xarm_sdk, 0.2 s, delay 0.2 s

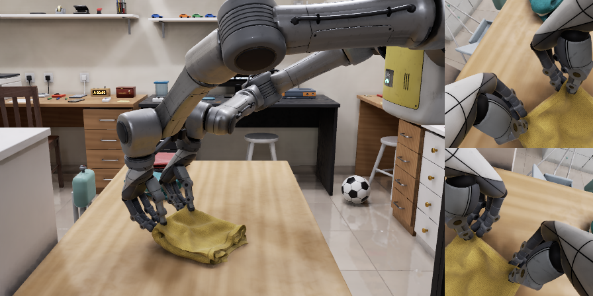R 622 -29 817, -37 32 -87, 83 -30 -47, 3, tips 16 38 136, 25 57 137, 6 59 137, -11 52 132. L 674 61 819, -47 16 -87, -67 57 47, 3, tips 17 -43 133, 24 -61 134, 7 -63 134, -11 -59 132. Base. Camera 514 1005 1222, 1 -97 -24, -100 -2 0
right.set_servo_cartesian([621.9, -28.7, 817.5, -151.8, -8.7, 65.2])
right.set_gripper_position(27)
right.move_thumb(16.4, 38.2, 135.6)
right.move_index(25.5, 56.8, 136.5)
right.move_middle(6.5, 58.5, 136.9)
right.move_ring(-11.2, 51.6, 131.7)
left.set_servo_cartesian([673.6, 61.5, 818.7, 151.5, -9.0, -125.4])
left.set_gripper_position(28)
left.move_thumb(17.4, -42.8, 132.7)
left.move_index(24.1, -61.4, 134.3)
left.move_middle(6.7, -63.4, 134.1)
left.move_ring(-10.9, -59.4, 131.6)
base.move(0.0, 0.0, 0.0)

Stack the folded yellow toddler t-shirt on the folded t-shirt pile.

right.set_servo_cartesian([617.3, -26.2, 828.5, -153.4, -8.9, 65.5])
right.set_gripper_position(0)
right.move_thumb(18.4, 58.2, 128.6)
right.move_index(22.6, 45.0, 132.2)
right.move_middle(5.9, 50.4, 132.9)
right.move_ring(-11.1, 51.8, 131.5)
left.set_servo_cartesian([671.0, 63.3, 828.1, 153.0, -9.0, -125.7])
left.set_gripper_position(20)
left.move_thumb(16.9, -43.0, 132.6)
left.move_index(24.2, -60.9, 133.9)
left.move_middle(6.7, -63.4, 133.9)
left.move_ring(-10.9, -59.7, 131.6)
